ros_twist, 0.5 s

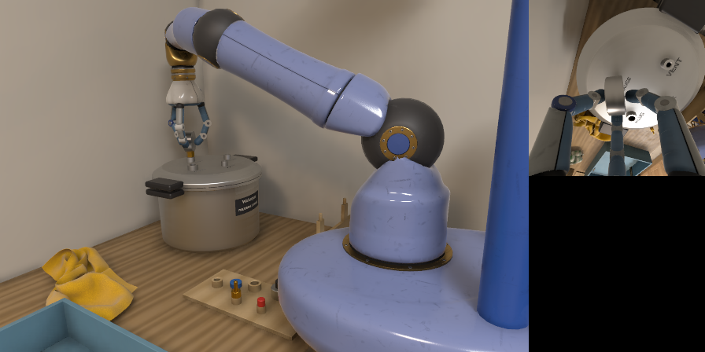R 578 -286 247, 0 0 -100, -94 33 0, 29, tips 0 -24 146, 19 12 146, -18 11 146. Base. Camera 45 616 413, 33 -91 -25, -94 -34 -3

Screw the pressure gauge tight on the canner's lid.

twist: {linear: {x: 0.006, y: -0.029, z: 0.001}, angular: {x: 0.00, y: 0.00, z: 1.77}}
gripper: {position: 0.074}
thumb: {thumb_x: 0.000, thumb_y: -0.034, thumb_z: 0.003}
index: {index_x: 0.029, index_y: 0.017, index_z: 0.002}
middle: {middle_x: -0.031, middle_y: 0.019, middle_z: 0.002}
cmd_vel: {linear: {x: 0.000, y: 0.000}, angular: {z: 0.000}}
